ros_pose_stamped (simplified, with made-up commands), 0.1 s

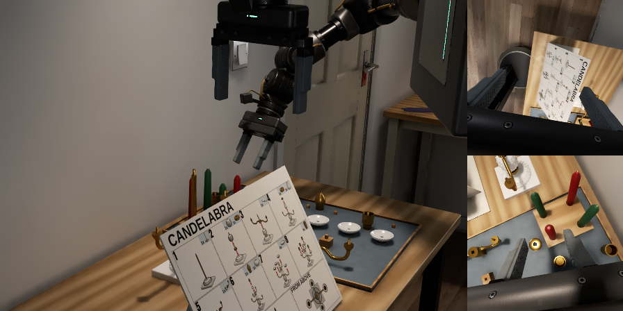R 456 -417 983, 35 45 -82, 78 -62 0, 54. L 418 294 1308, 0 0 -100, 87 -50 0, 110. Camera 399 1167 1507, 5 -95 -31, -100 -7 3
right_pose: {position: {x: 0.4555, y: -0.4169, z: 0.9831}, orientation: {x: -0.859, y: -0.415, z: -0.268, w: 0.132}}
right_gripper: {position: 0.0538}
left_pose: {position: {x: 0.4182, y: 0.2940, z: 1.3082}, orientation: {x: -0.865, y: -0.501, z: 0.000, w: 0.002}}
left_gripper: {position: 0.1100}

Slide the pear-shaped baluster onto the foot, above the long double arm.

right_pose: {position: {x: 0.4377, y: -0.4742, z: 0.9441}, orientation: {x: -0.819, y: -0.456, z: -0.305, w: 0.170}}
left_pose: {position: {x: 0.4192, y: 0.2944, z: 1.3076}, orientation: {x: -0.865, y: -0.501, z: 0.000, w: 0.003}}
